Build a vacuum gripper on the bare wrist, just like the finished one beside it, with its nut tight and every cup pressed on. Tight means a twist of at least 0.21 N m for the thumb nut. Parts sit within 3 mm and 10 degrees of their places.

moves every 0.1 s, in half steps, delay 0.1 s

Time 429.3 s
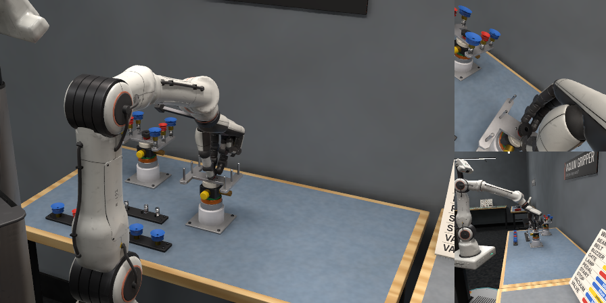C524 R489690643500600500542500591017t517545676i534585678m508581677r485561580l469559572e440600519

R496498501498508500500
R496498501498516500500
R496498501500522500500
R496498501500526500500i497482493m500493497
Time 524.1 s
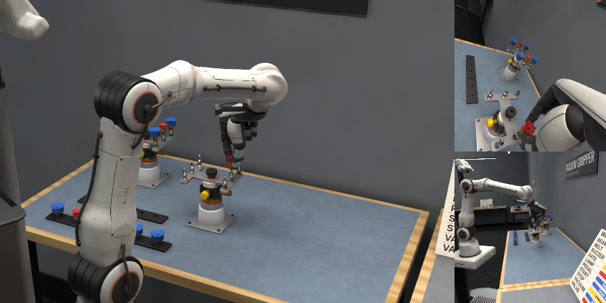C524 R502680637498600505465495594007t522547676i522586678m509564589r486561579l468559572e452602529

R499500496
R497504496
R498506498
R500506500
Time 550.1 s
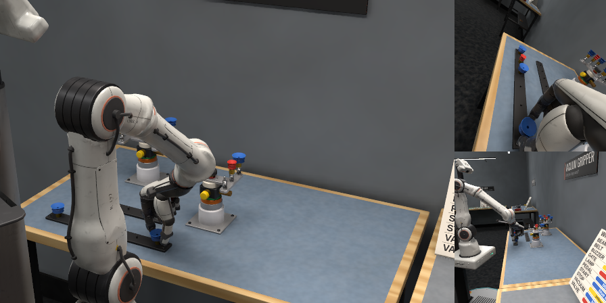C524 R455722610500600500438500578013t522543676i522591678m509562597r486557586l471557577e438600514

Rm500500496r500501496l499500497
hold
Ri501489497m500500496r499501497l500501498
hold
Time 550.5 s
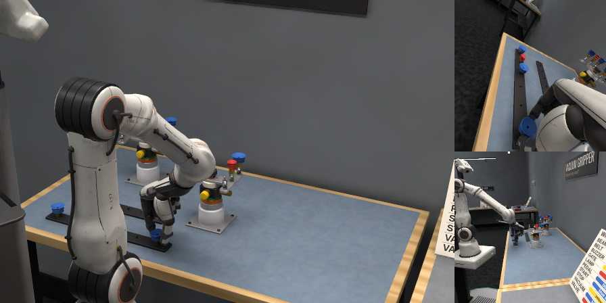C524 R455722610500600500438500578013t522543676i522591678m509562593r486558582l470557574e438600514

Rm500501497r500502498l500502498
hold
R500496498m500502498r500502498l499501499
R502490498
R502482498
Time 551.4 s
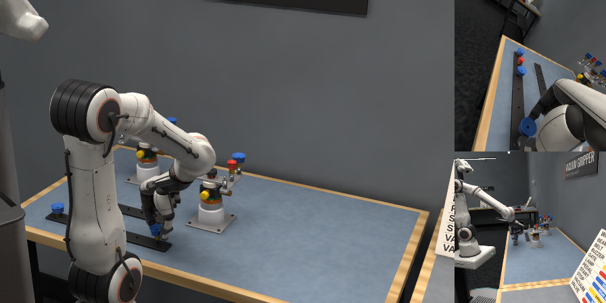C524 R455717610500600500438500578014t522543676i521591678m509564588r486561579l469559572e435600509

R507440505
R514420510
R520408510
R525400512
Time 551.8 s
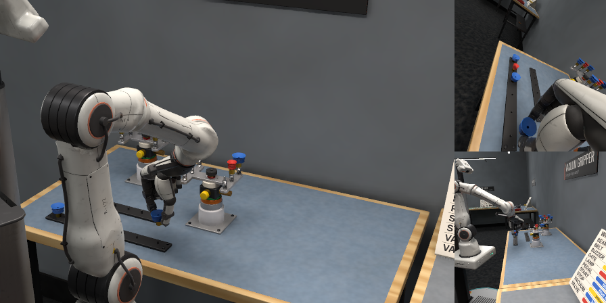C524 R457703611500600500438500578014t522543676i521591678m509564588r486561579l469559572e433601505

R524398510
R529402513
R537408515
R557428522498504502500
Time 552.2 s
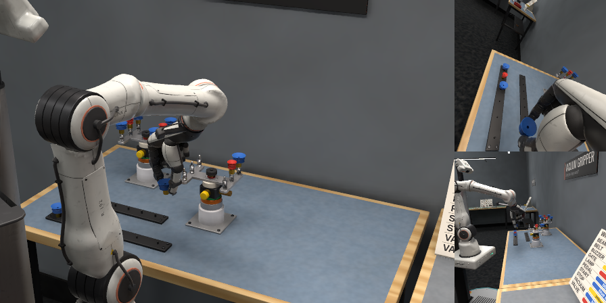C524 R461684613500600501438500578014t522543676i521591677m509564588r486561579l469559572e432601505

R580458528497510505500
R595484531497514507500
R602496534497516507500t500510498i502489497
R600502534499516504500
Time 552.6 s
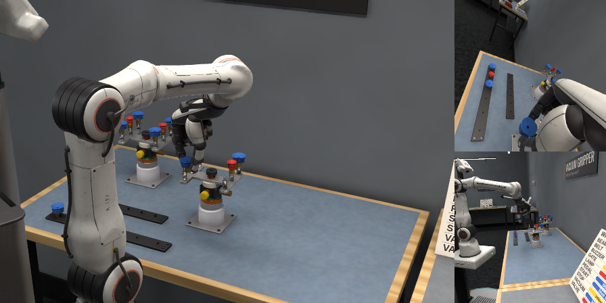C524 R480673620496600499444498583014t522543676i521591677m509564588r486561579l469559572e441600518

R598504533498514502500
R577512522500512502500
R541522511
R513526502
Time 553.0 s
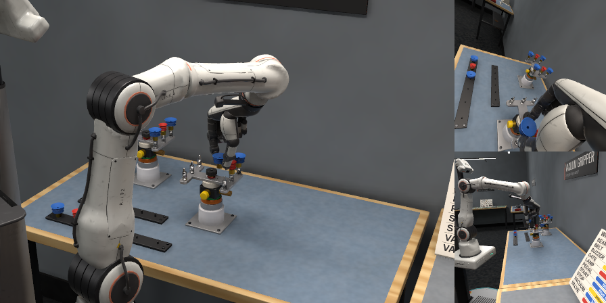C524 R498675626492600499452498588014t521542676i522591677m509564588r486561579l469559572e451602527

R500520500
R500512498
hold
R500500498
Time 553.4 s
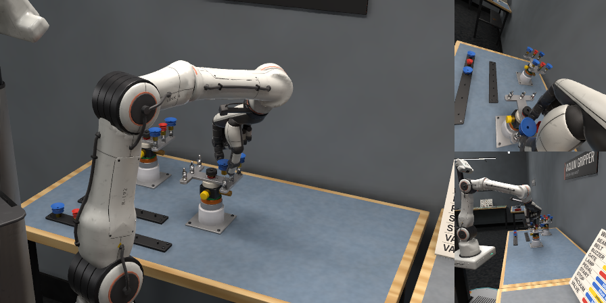C524 R498679626493600499452498588014t521542676i522591677m509564588r486561579l469559572e451602527

hold
hold
R500500500
R500504502498500498500
R500504502
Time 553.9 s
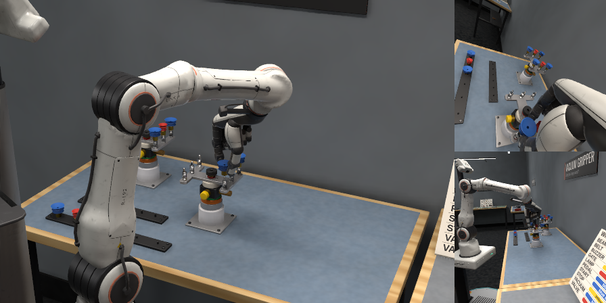C524 R498680626494600499453498588014t521542676i522591677m509564588r486561579l469559572e451602528

R500504502498500500500
R500500500498500500500
hold
R500498498
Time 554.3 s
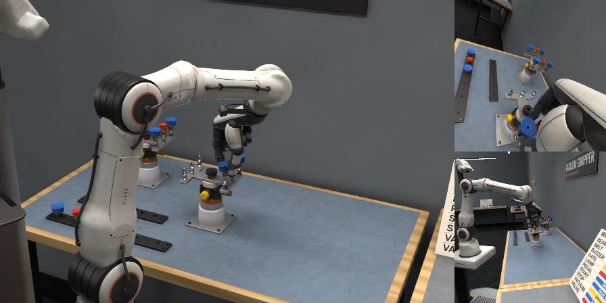C524 R498680627494600497452500588014t521542676i522591677m509564588r486561579l469559572e452602528

R500500498
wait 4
R497498496
hold
R500498498
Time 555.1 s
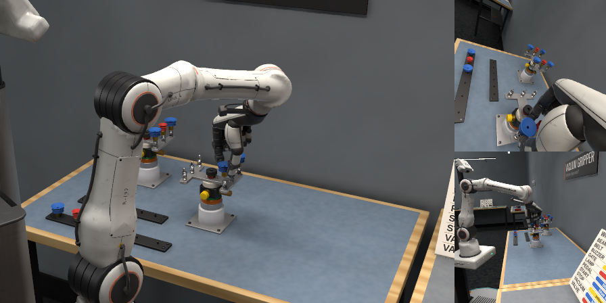C524 R498681627494600497452500588014t521542676i522591677m509564588r486561579l469559572e452602528

hold
hold
R499502496
R499504496
R499506496
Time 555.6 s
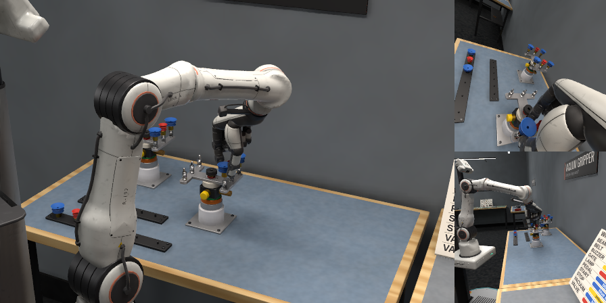C524 R498681627494600497452500588014t521542676i522591677m509564588r486561579l469559572e452602528

R499506496
R499506496
R500506498t500505499i500496499
R500506498t501502500i500499500m500500501r500500501l501500500
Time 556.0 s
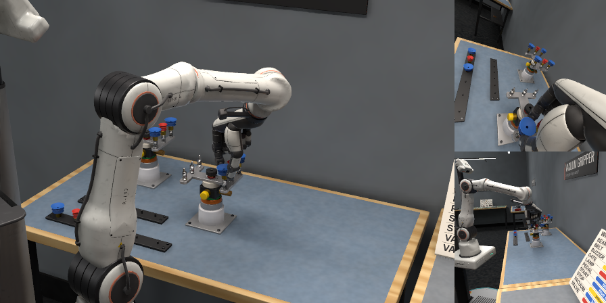C524 R498683627494600497453500588010t521545676i522588677m509564588r486561579l469559572e452602528

R500506498m500499502l501500501
R500504498i501498500m500499503r500499502l501499502
R499504496r500499502
R499504496t500504499i500496499
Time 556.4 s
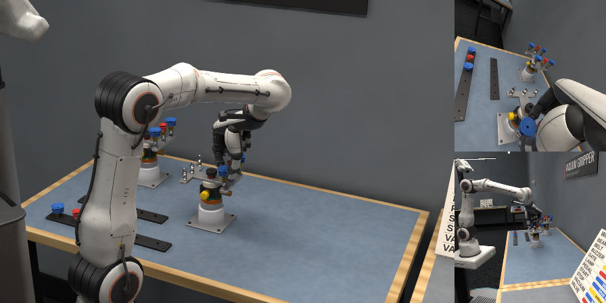C524 R498684627494600497453500588010t521545676i522589677m509563591r486560581l470558574e452602529

R499504496t501505499i500494499
R499504496t501503499i500496499
hold
Rm500500501
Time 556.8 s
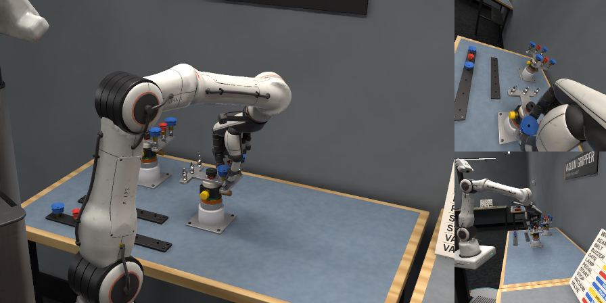C524 R498685626494600497452500588007t521546676i522587677m509563591r486560582l470558574e452602529

Rt500502500i500498500
hold
Rl500500501
Rt500501500i500499500
Rt500500499i500500499l500500499
Rt500499500i500501500l500500499
Rt500498500i500502500
Rt500497500i500503500
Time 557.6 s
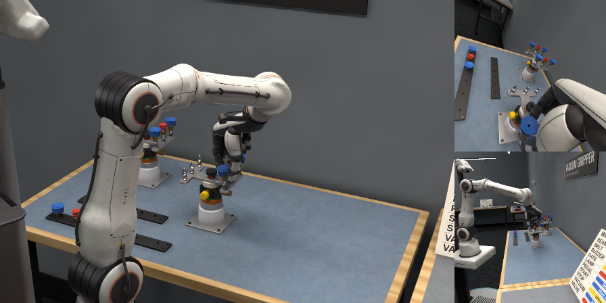C524 R498685626494600497452500588009t521545676i522588677m509563592r486560582l470558574e452602529

Rt500497500i500503500
Rt500490500i499509500m500498504r500498504l500498503
R500500498t500490501i499510501m500499507r500497505l501497504
Rr500498509l500498507
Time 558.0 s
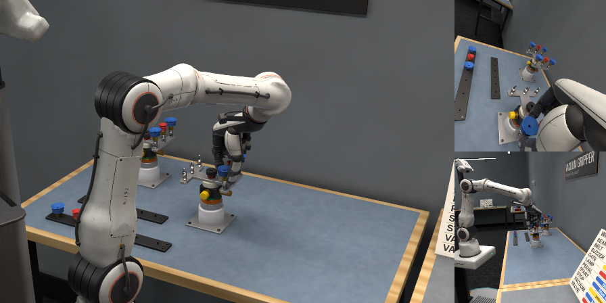C524 R498685626494600497452500588016t521541676i522593677m509563593r486560583l470557575e452602529

Rt501496501m499501506r500499508l500499507
Ri500501500m499500503
Rm500500503l500500503
Rm500500503r500500501
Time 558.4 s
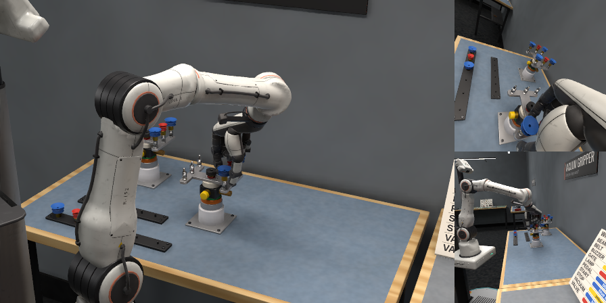C524 R498685626494600497452500588028t521532677i521601678m509562601r486557593l470555583e452602529

Rm500500503
Rm500500503
hold
hold
R497490496501500496500
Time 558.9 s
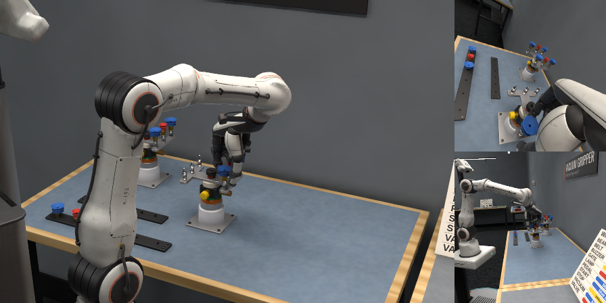C524 R498685626494600497452500588028t521532677i521601678m509562605r486557593l470555584e452602529

R497484496503500493500
R495482497505500493500
R497484496505500493500
hold
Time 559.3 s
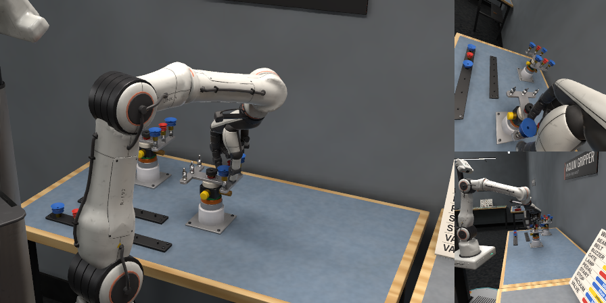C524 R498682626499600500452500588028t521532677i521601678m509562605r486557593l470555584e449601526

R500494498
hold
R500498498
hold
R500502498
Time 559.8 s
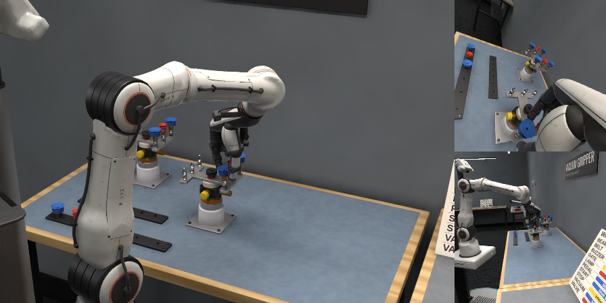C524 R498682626499600500452500588028t521532677i521601678m509562605r486557593l470555584e449601525

R500504498
hold
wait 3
Rt500504500i500497500
Rt500510500i500491500
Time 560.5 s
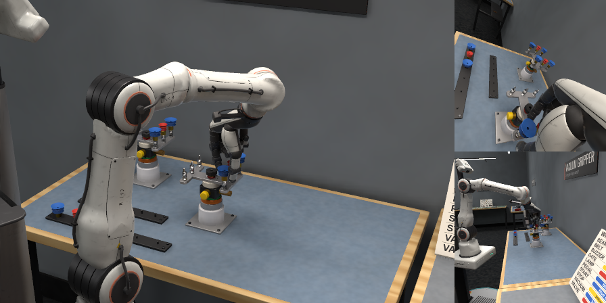C524 R498682626499600500452500588028t521532677i521601678m509562605r486557593l470555584e449601525

Rt500512500i500488500
Rt500504499i500496499
Ri500498500
Rt500506498i501494498m500500499r500500499l500500499
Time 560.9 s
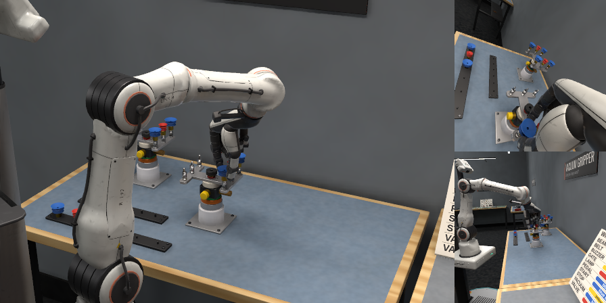C524 R498682626499600500452500588016t521540677i521593678m509562605r486557593l470555584e449601525

Rt501512497i502488497m500499495r500500496l500501497
Rt501516496i502485496l501501496
Rm500500495r500500496l501501496
Rt501514497m500500495r500500496l501501496
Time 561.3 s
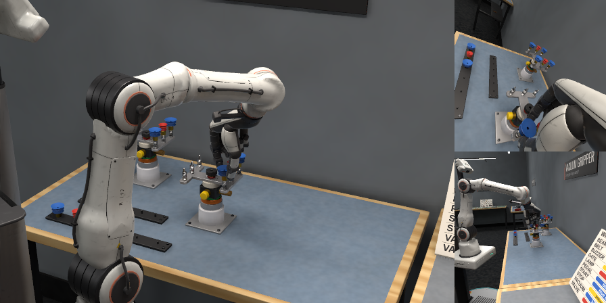C524 R498682626499600500452500588013t521542676i522591678m509561601r486557590l470556581e449601525

Rr500501496
Rm500500496r500501496l500501497
Rm500500496r500501496l500500497
Rm500500496r500501496l500501497
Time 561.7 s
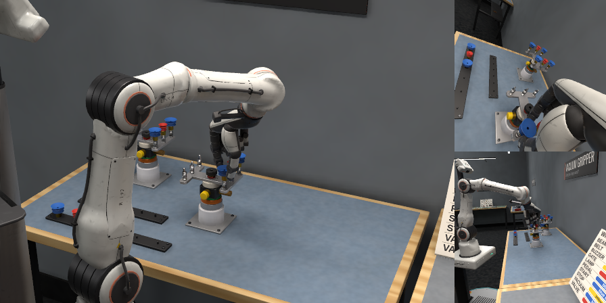C524 R498682626499600500452500588013t521542676i522591678m509561595r486558585l471557576e449601525

Rm500500496r500501496l500501497
hold
Rm500502498r500502498l499501498
hold
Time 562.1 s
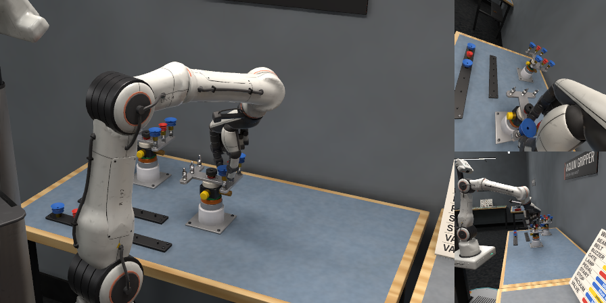C524 R498682626499600500452500588014t521542676i522591678m510563590r486560580l469559572e449601525

Rt502514496m500502498r499502499
R497500496
R498502498
R500502498
R502504498
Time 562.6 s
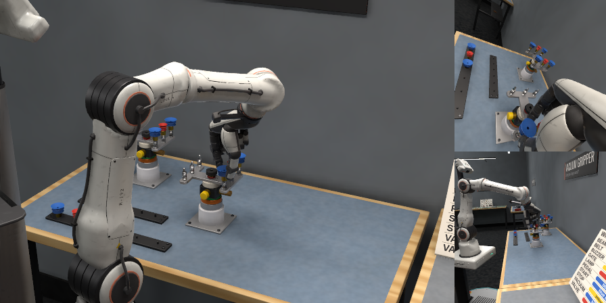C524 R498683626500600500453500588014t522542676i522592678m510564589r485561579l469559572e448601525

R502506498
R502506498
hold
hold
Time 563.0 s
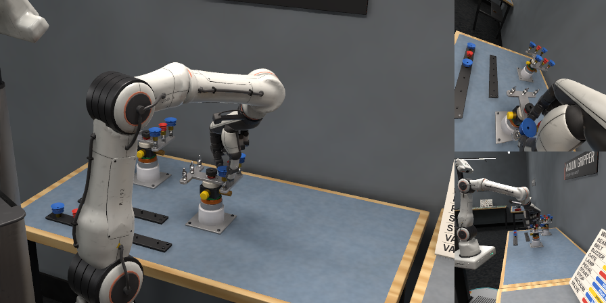C524 R498683626499600500452500588014t522542676i522591678m510564589r485561579l469559572e449601526

R500502498
R500498498
R500494498
R500492498500500498500
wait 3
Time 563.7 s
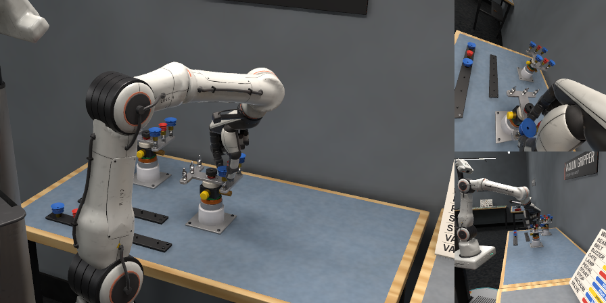C524 R498683626500600500452500588014t522542676i522592678m510564589r485561579l469559572e448601525

R500492498
R500488498
hold
hold
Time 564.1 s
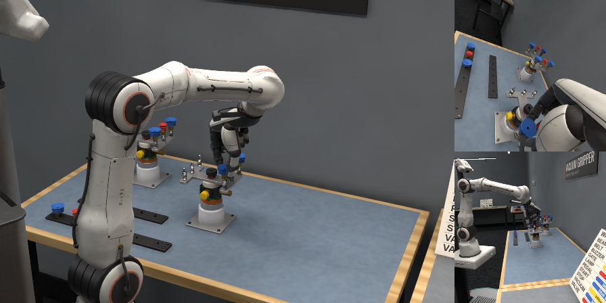C524 R498681626500600500452500588014t522542676i522592678m510564589r485561579l469559572e448601525

hold
R500498498
R500494498
R500490498
R499488496
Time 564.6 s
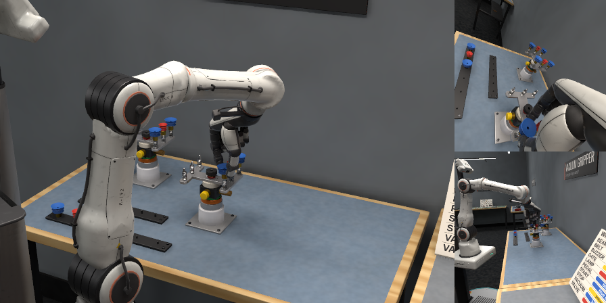C524 R498681626500600500452500588014t522542676i522592678m510564589r485561579l469559572e448601525

R499490496
R500490498
R500490498
hold
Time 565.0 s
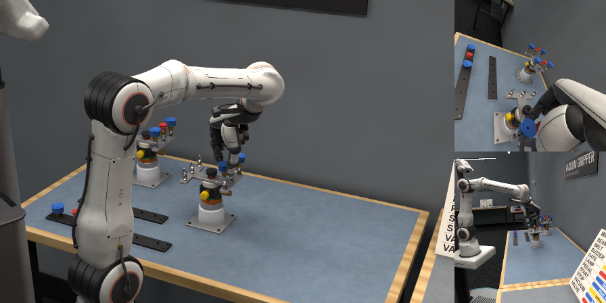C524 R498679626500600500452500588014t522542676i522592678m510564589r485561579l469559572e448601525

hold
R502498498
hold
R500498498
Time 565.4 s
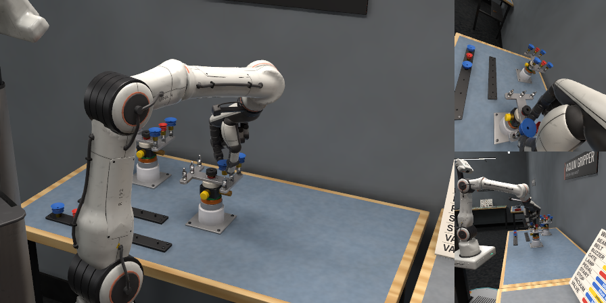C524 R498678626500600500452500588014t522542676i522592678m510564589r485561579l469559572e448601525

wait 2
R500500498
R500502498
R500502498
hold
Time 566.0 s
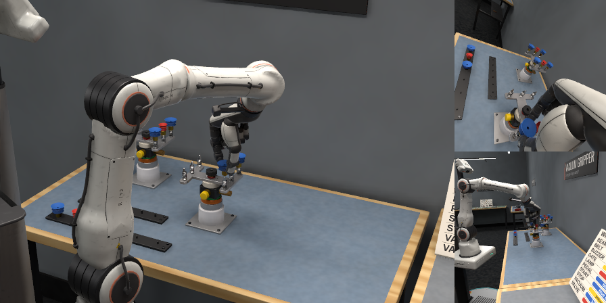C524 R498679626500600500452500588014t522542676i522592678m510564589r485561579l469559572e448601525

hold
R500504498501500504500
R500508498501500506500
R502506498501500504500
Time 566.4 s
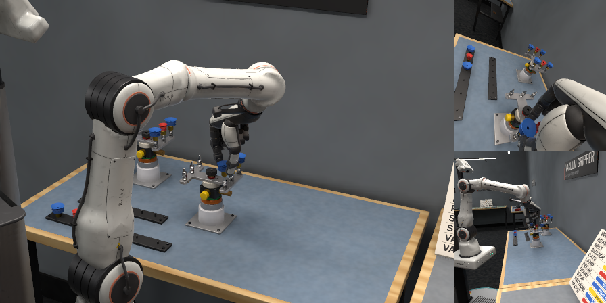C524 R498680626498600500453499588014t522542676i522592678m510564589r485561579l469559572e449601526

R502500498500500502500
hold
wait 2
R500500498
R500504498
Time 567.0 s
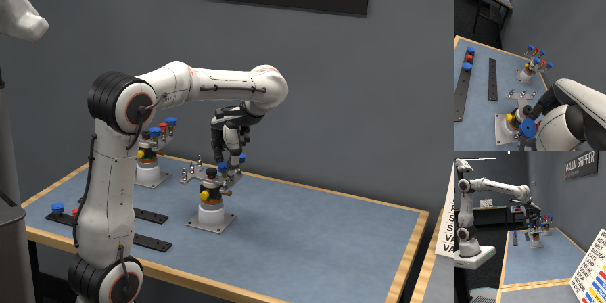C524 R498680626497600500453498588014t522542676i522592678m510564589r485561579l469559572e449601526

R500506500
R500506500
R500506498
R498504498t500510498i502489497
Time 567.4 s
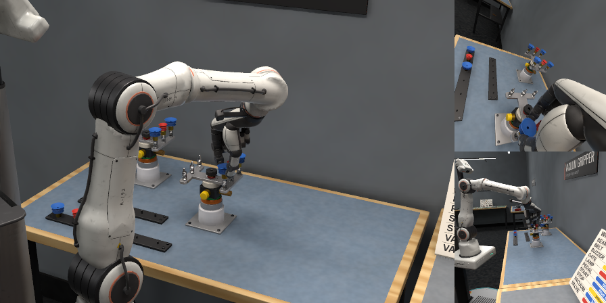C524 R498682627497600500452499588009t522545675i522588677m510564589r485561579l469559572e450601526

R498502498t500508499i501491498
R500504498t499503500i500495499
R500504498t500503499i500498499
R500504498m500500501l500500501
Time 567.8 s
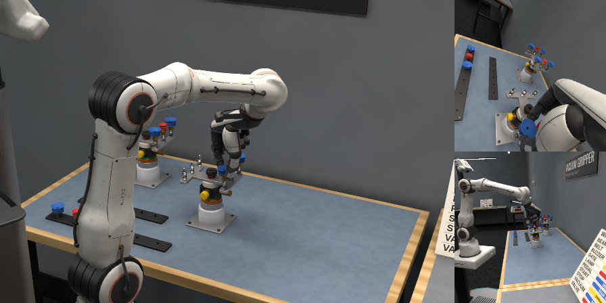C524 R498683627497600500453498588010t522544676i522588677m510564589r485561579l469559572e450601526

R497506496t500505499i500496499r500500501
Rt501506499i501495499
R500504498t501507499i501493499
R500502498t502509498i501491498r500500499
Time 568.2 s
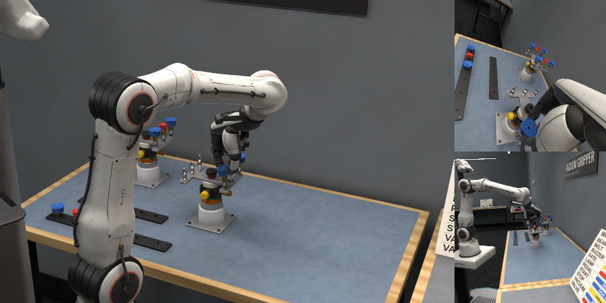C524 R498684626497600500453498588011t521544676i522588677m510564589r485561580l469559573e450601526

Rt501511498i501490498
Rt502512497i502489497l500500499
Rt502514497i502488497
Rt502512497i502489497
R500500498t502511497
R500498498t502510497i501491497m500500499
Rt502509498
Rt502507498i501493498
hold
Rt502509498
Rt501507499i501494499
Rt500502500i500498500
Rt500499500i500501500
Rt500499500
Rt500498500i500502500
Rt500498500i500502500
